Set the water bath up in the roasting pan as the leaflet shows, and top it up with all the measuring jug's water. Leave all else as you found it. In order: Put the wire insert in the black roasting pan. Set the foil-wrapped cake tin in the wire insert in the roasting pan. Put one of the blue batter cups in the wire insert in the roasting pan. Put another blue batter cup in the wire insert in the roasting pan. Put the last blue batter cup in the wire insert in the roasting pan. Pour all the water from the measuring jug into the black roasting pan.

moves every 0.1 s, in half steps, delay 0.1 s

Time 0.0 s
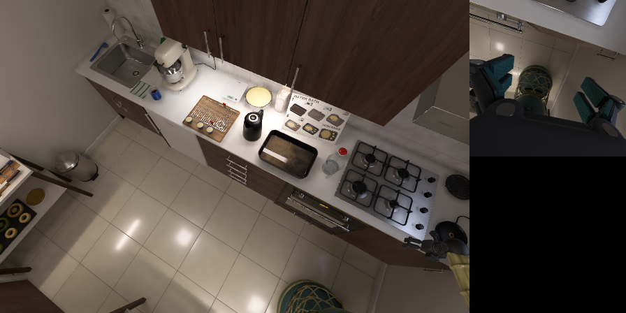C566 R729825252500600500586500448112e710745136

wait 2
Re509498499
hold
Re504490501
Re501486503
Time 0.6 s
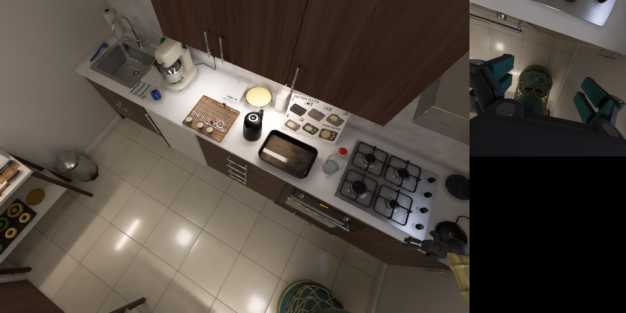C566 R729825252500600500586500448112e711745136

Re501482504
Re501482504
R500502500e503478505
Re503476505
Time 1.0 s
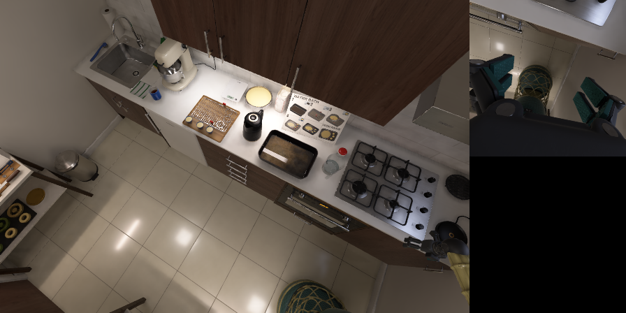C566 R729825252500600500586500448112e712740137

Re503474505
Re502472507
Re502470507
Re501468509
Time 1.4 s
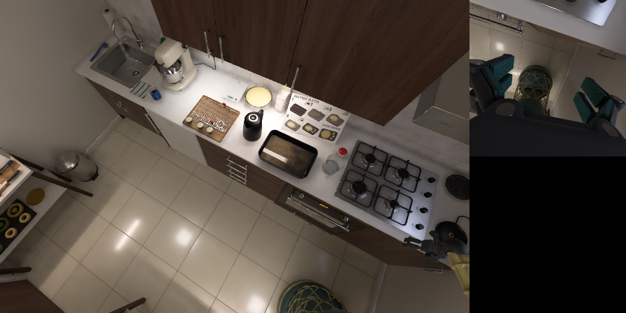C566 R729825252499600499586500448112e712734138

Re501466511
Re502464511
Re504464512
R500502500e504464512
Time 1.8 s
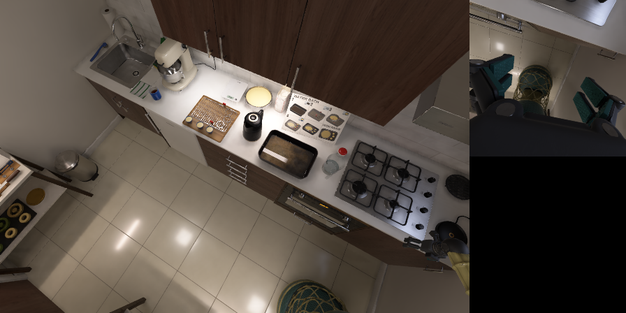C566 R729825252500600499586500448112e713727141

Re502464513
Re502464513
Re502464513
Re503464516
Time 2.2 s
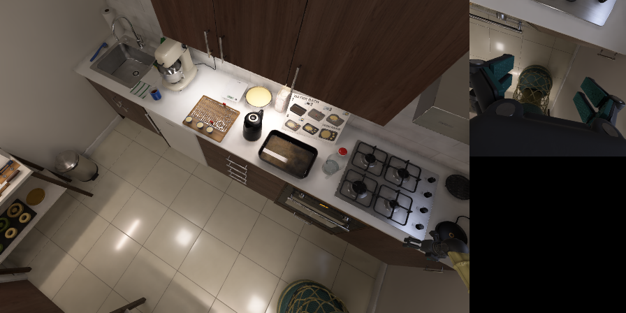C566 R729825252499600499586500448112e713719144

Re503464516
Re503464516
Re503464516
Re502464518
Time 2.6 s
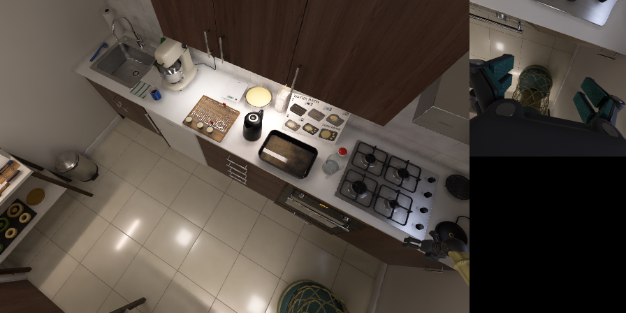C566 R729825252499600500586500448112e714711147

Re504466518
Re504466518
Re502466518
Re502466518
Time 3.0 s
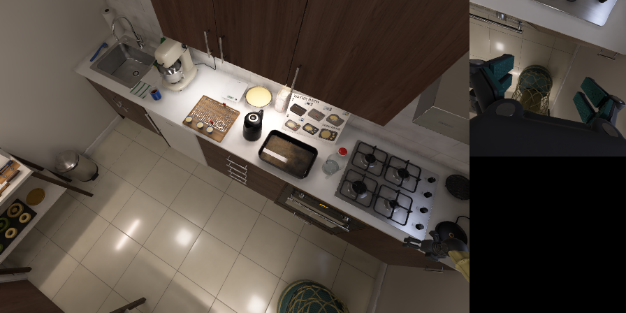C566 R729825252500600499586500448112e715704152

Re504468520
Re504468520
Re504468520
Re504468520
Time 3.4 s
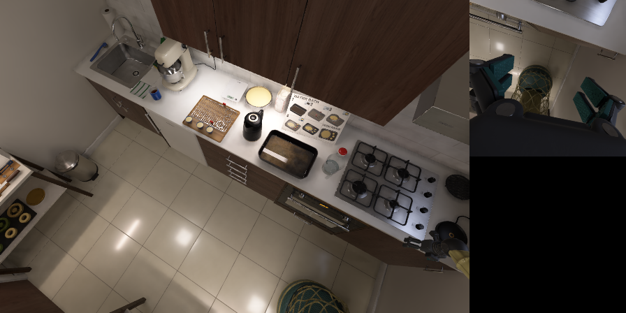C566 R729825252499600499586500448112e716698155

Re503470522
Re503470522
Re504472520
Re502476518
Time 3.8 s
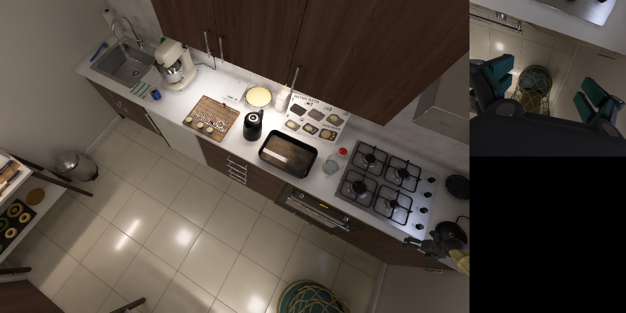C566 R729825252500600499586500448112e717690161

Re502480513
Re502484511
R500498500e501486509
Re501488509
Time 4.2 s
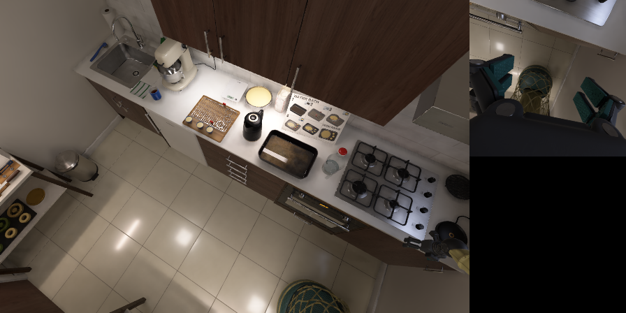C566 R729825252499600499586500448112e717687164

hold
Re501492504
hold
hold
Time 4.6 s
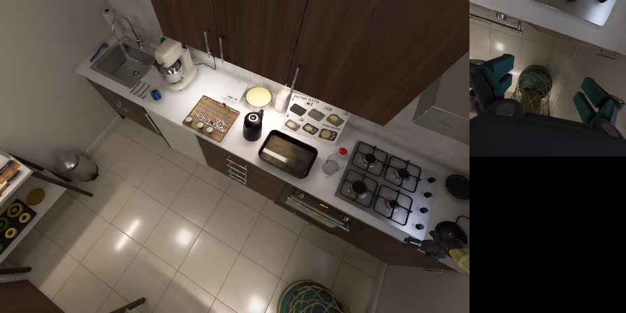C566 R729825252499600500586500448112e718685166

hold
hold
hold
B500500503
B501500510
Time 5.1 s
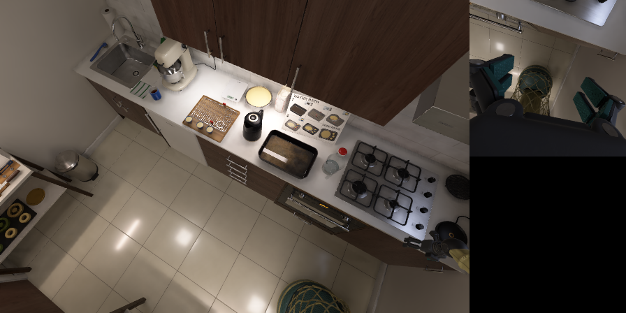C566 R729825252500600500586500448112e717685166

R498498499 B501500517
B501500523
R497498501 B502500530
B502500537
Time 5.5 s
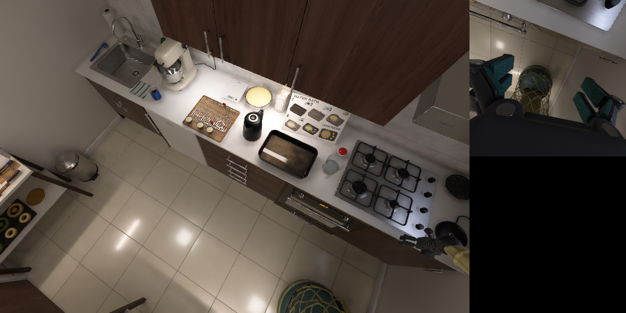C566 R721825257499600500588500453112e714685171

B502500543
R497500501 B503500549
B503500554
B503500559
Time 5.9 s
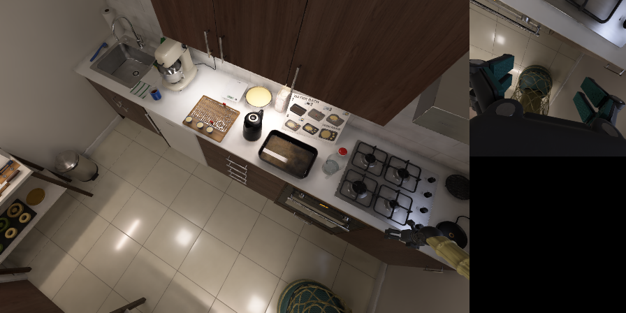C566 R702825267500600500594500466112e706685182

R498500499 B503500564
B504500568
B504500572
B504500575
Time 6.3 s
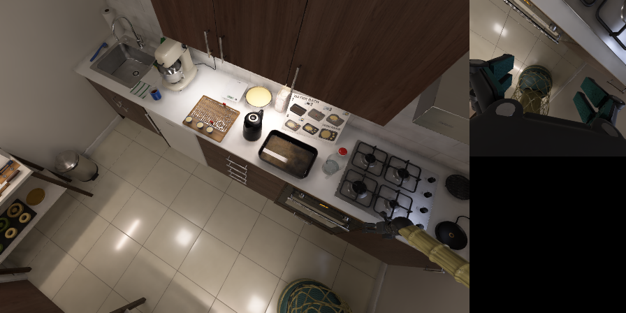C566 R672825278500600499599500485112e693685195

B504500579
R498498499 B505500582
B505500583
B505500583
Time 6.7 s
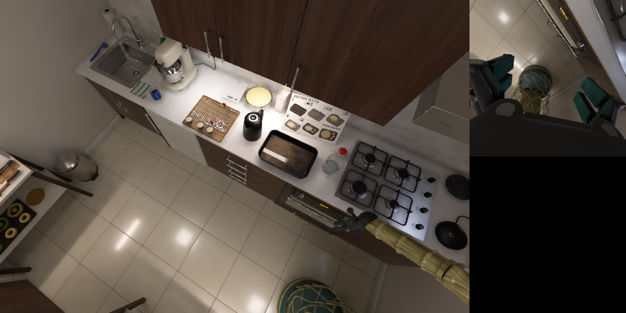C566 R634825282500600499600500509112e673685207

B505500584
B505500585
R498500499 B504500584
B504500582
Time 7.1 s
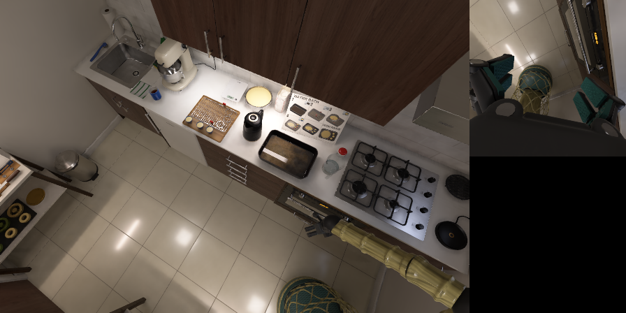C566 R594825277500600499594500534112e651685214

B505500581
B505500579
B504500576
B504500573
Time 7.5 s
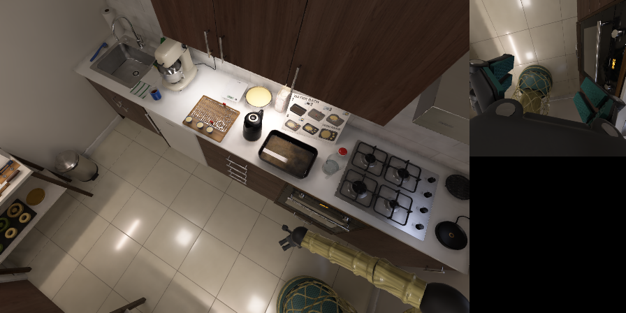C566 R558825262500600499583500556112e629685215

B504500569
B504500564
R502500501 B504500559
B503500554
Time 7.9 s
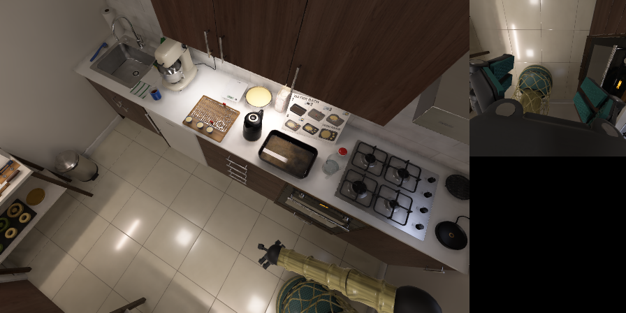C566 R531825243501600500570500571112e611685212

B503500549
B503500542
B502500537
R501500503 B502500530
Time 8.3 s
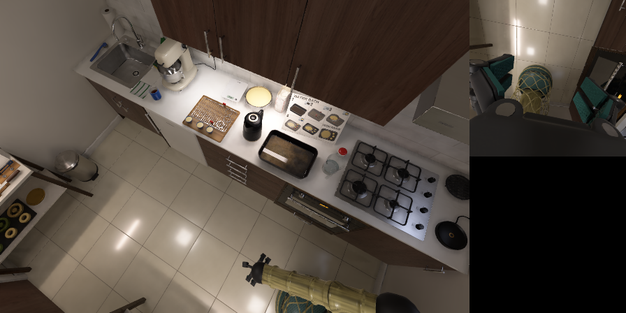C566 R515825227501600500559500581112e600685208

B502500523
B501500517
R502500501 B500500510
hold
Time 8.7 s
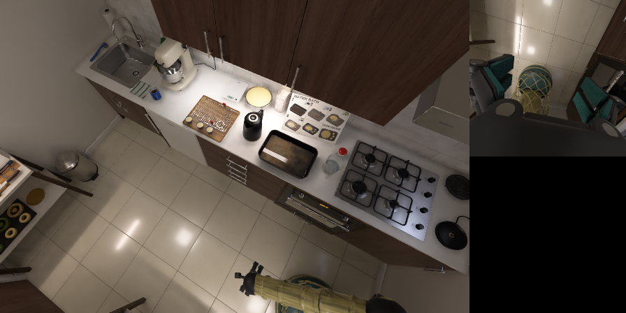C566 R509825219501600500554500584112e595685206

R502498501 B502500500
B506500499
B509500500
B512500500
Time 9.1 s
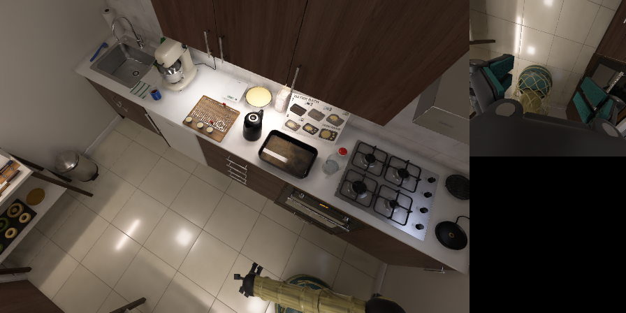C566 R508824220500600500554500584112e593685207

B515500500
B518500501
B522500501
B526500501
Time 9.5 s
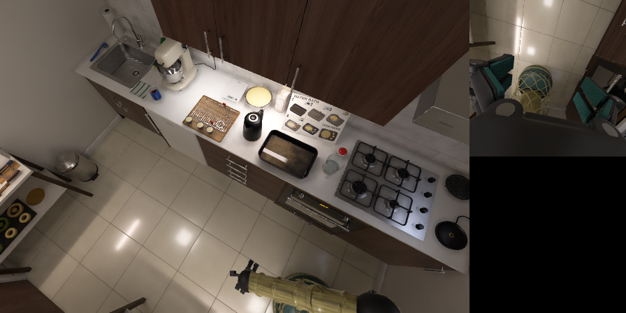C566 R502824224500600500554500584112e587685212

B529500501
B531500501
B534500501
B537500500
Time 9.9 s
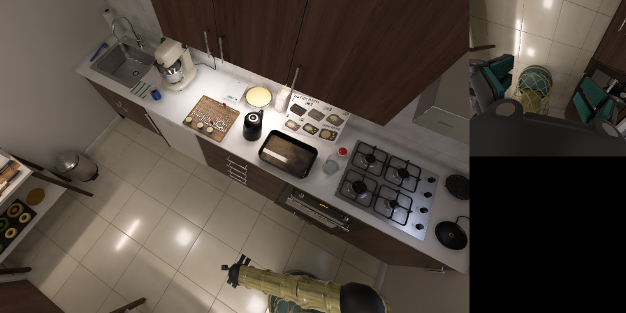C566 R491825231500600500554500584112e575685219

B541500500
B544500500
B546500500
B548500500
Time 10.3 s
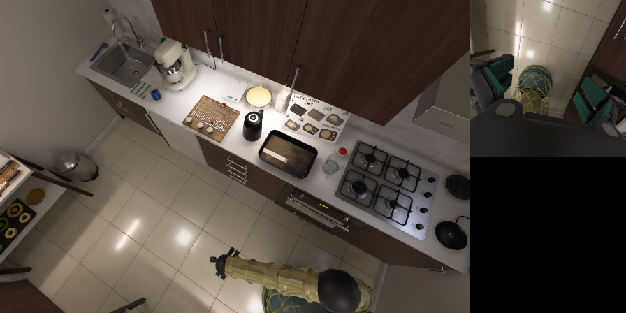C566 R475825241500600500554500584112e559685229

B551500500
B553500500
B555500500
B558500500
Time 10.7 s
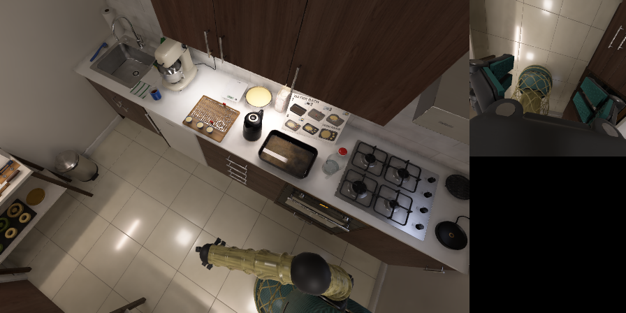C566 R456825253500600500554500584112e540685241

B560500500
B562500500
B564500500
B565500500
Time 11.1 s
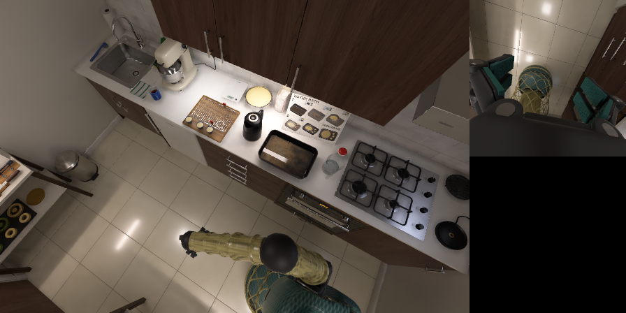C566 R437825265500600500554500584112e523685252

B567500500
B568500500
B569500500
B571500500
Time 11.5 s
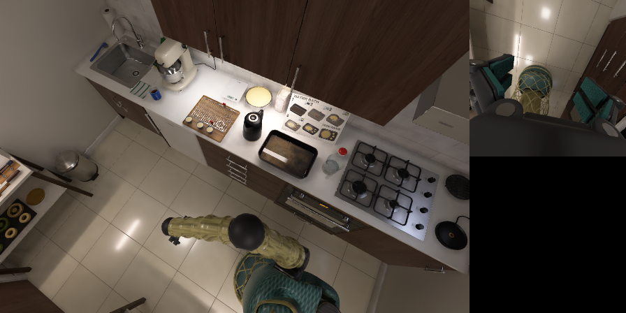C566 R412825281500600500554500584112e498685268

B571500500
B572500500
B573500500
B573500500
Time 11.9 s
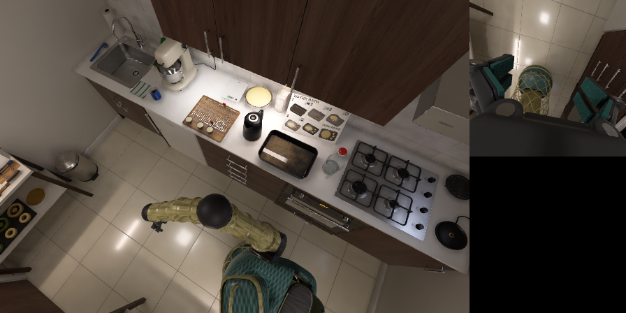C566 R386825297500600500554500584112e472685284

B574500500
B574500500
B574500500
B574500500
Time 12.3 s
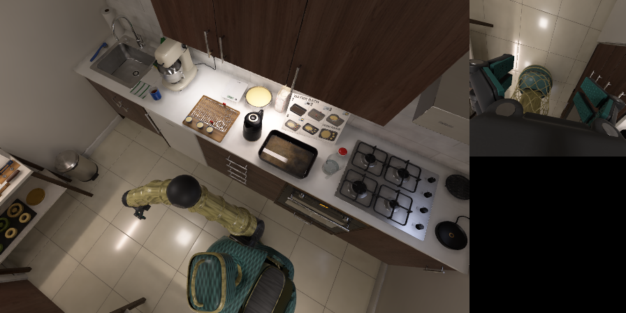C566 R359825315500600500554500584112e445685301

B573500500
B573500500
B572500500
B572500500
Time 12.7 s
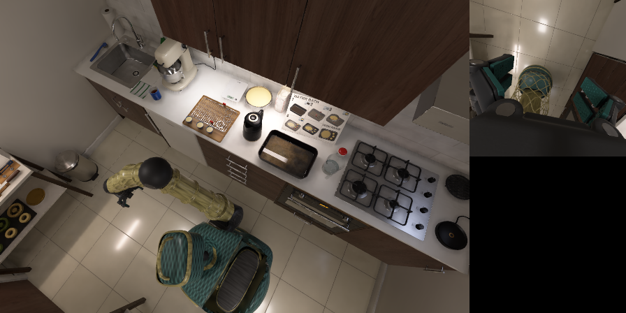C566 R328825334500600500554500584112e411685323

B571500500
B569500500
B568500500
B568500499
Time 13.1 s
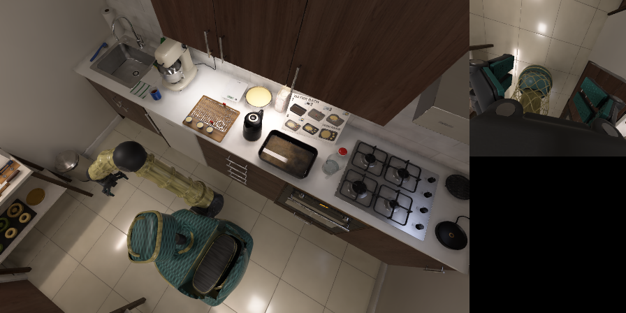C566 R305825349500600499554500584112e391685335

B566500499
B564500500
B562500500
B560500500
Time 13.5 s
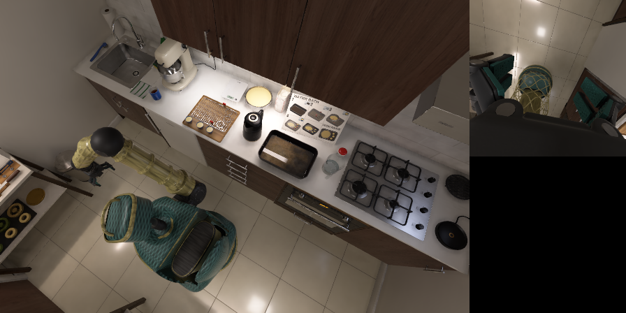C566 R278825366501600499554500584112e361685355

B559500500
B557500500
B554500500
B551500500
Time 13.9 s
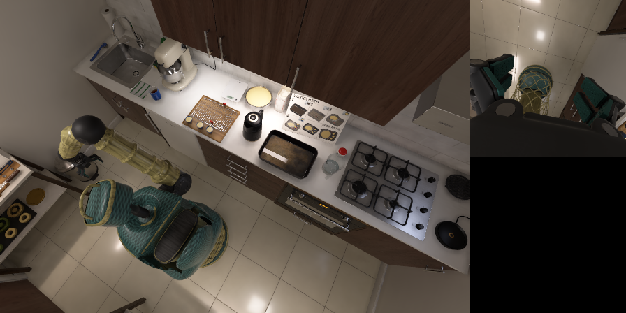C566 R256825380501600499554500584112e340685368

B549500500
B547500500
B544500500
B542500500
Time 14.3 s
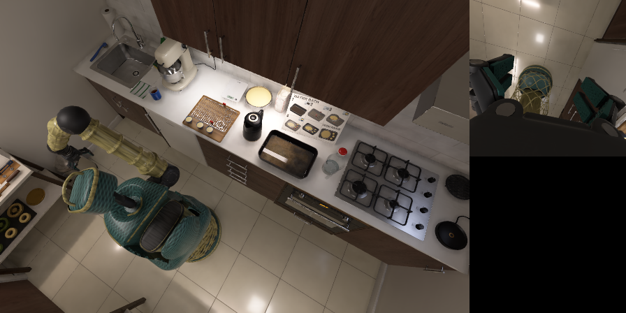C566 R239825391500600499554500584112e323685379

B538500500
B535500500
B532500500
B529500500
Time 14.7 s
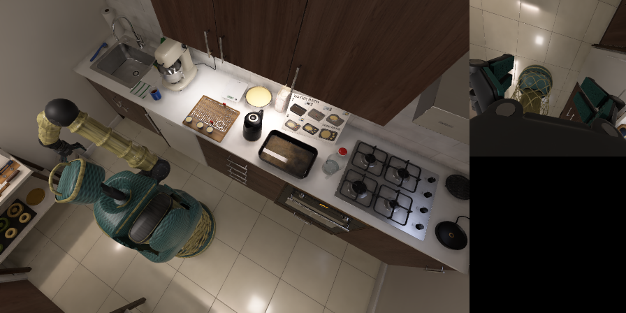C566 R226825399500600499554500584112e312685386

B527500500
B523500500
B520500500
B517500500
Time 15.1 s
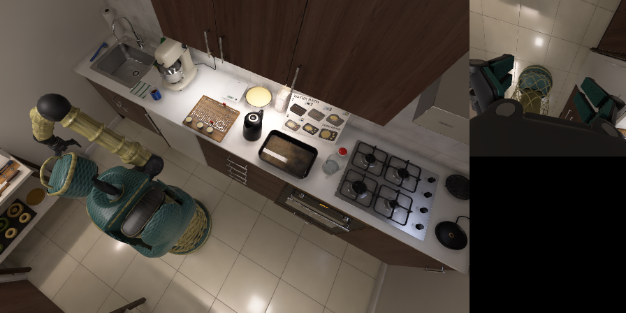C566 R215825406501600499554500584112e301685393

B513500500
B509500500
B506500500
B503500499
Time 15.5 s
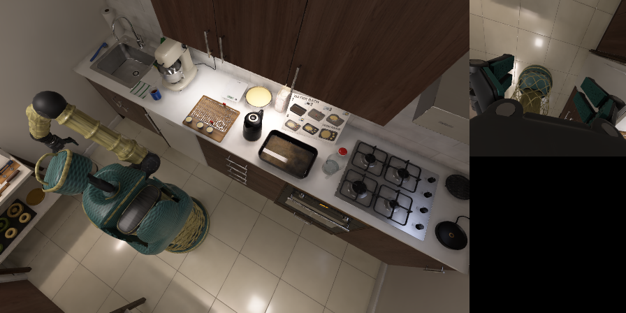C566 R211825408501600499554500584112e297685395

B502500496
B502500490
B503500481
R502500501 B505500471
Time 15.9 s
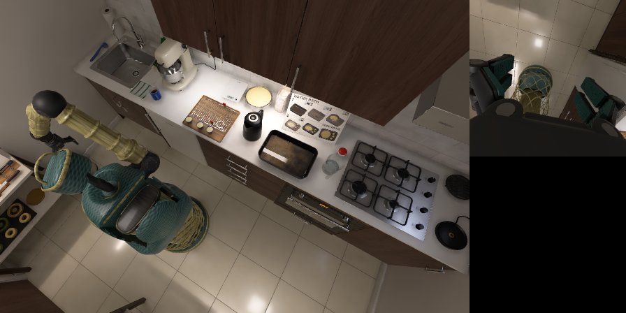C566 R212825412500600500555500583112e298685397

R501500503 B507500462
R501500503 B509500454
B510499447
R502500501 B511499440
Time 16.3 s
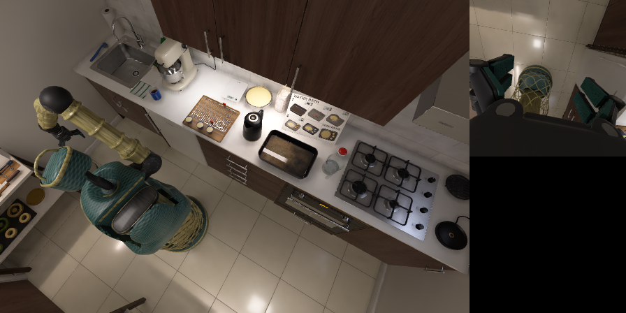C566 R222825429500600500565500576112e306685405

B513499434
B514499430
R499500502 B515499426
B515499422
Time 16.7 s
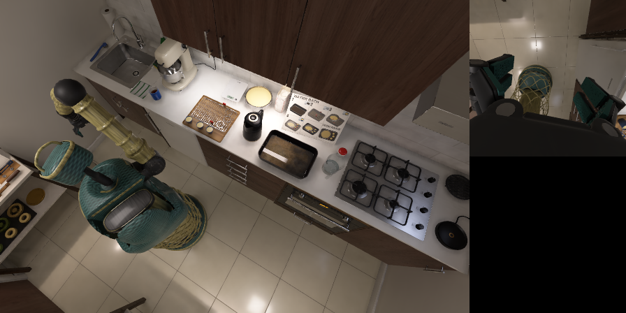C566 R242825455500600499579500561112e321685414

B515499420
B516499419
B516499420
R500500500 B516499420
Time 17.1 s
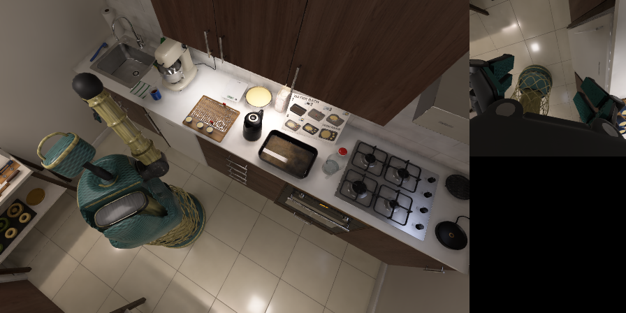C566 R269825476500600499590500543112e334685419

B515499423
B514499426
B513499431
B512499436
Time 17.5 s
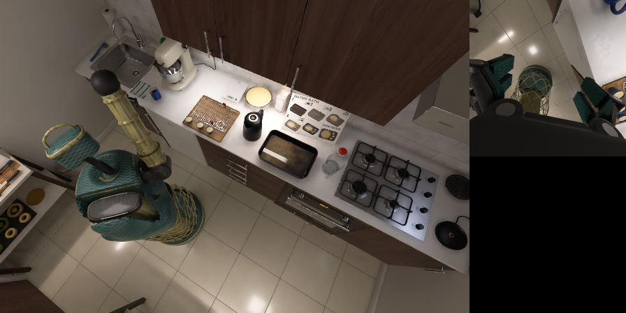C566 R302825493500600499598500520112e353685422

B511499442
R498500499 B510499450
B509499458
R496500499 B507499466
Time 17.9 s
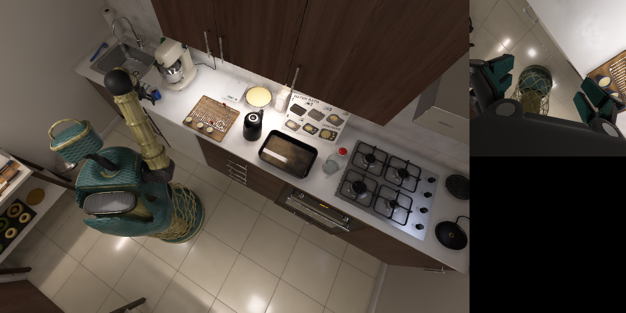C566 R332825501500600499600500501112e369685421

B505500475
B503500484
R496498499
hold
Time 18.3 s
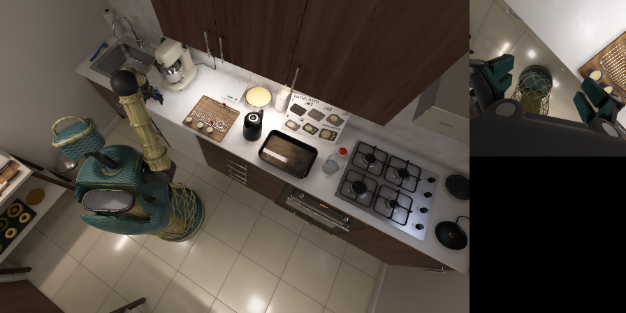C566 R343825502500600499600500494112e373685420

hold
hold
hold
B500500499
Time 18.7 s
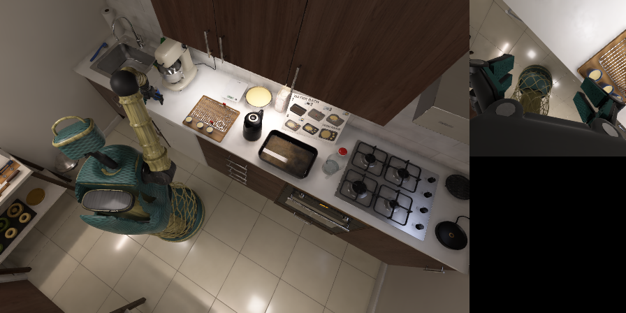C566 R342825502500600499600500494112e373685420

B500500493
B501500482
B502500467
R504500499 B503500454
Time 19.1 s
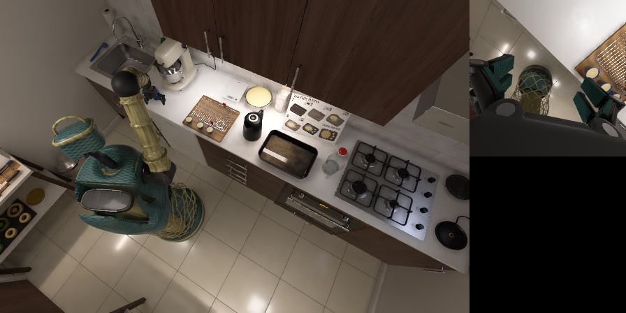C566 R351825501500600499599500489112e377685418

B504500443
R503500499 B505500435
B505500430
B504500428
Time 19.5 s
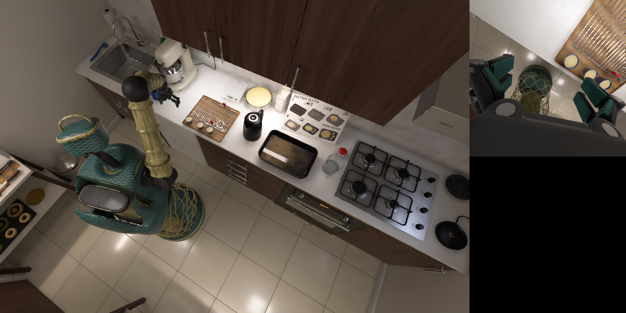C566 R381825496500600499596500470112e391685410

R501498498 B504500428
B505500432
B504500439
B503500448
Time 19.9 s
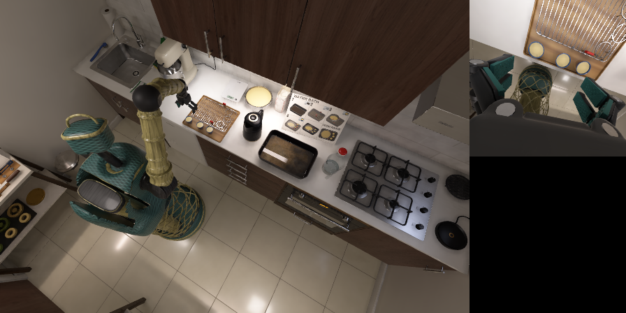C566 R408824485499600500589500453112e401685400

R497500501 B503500461
B502500474
R497500503 B501500488
R495500503
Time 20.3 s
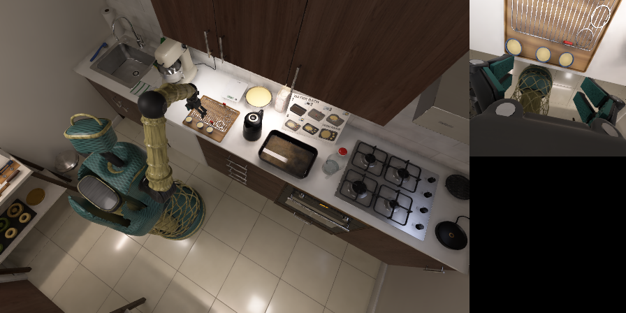C566 R423825477499600500583501444112e407685392

hold
hold
hold
R508504507500492500500
